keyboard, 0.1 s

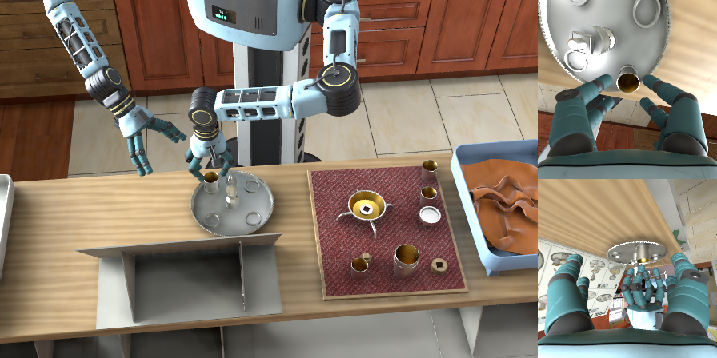R -262 1414 1216, 59 71 -40, 56 0 83, 112, tips 19 -66 131, 19 66 131, -19 66 131, -19 -66 131. L -141 1438 1185, 1 100 0, -95 1 -30, 39, tips 19 28 131, 19 -27 131, -19 -28 131, -19 27 131. Base. Camera 1525, 0 78 63, 100 0 0

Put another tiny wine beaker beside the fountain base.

L> d14 r3 w5 x1
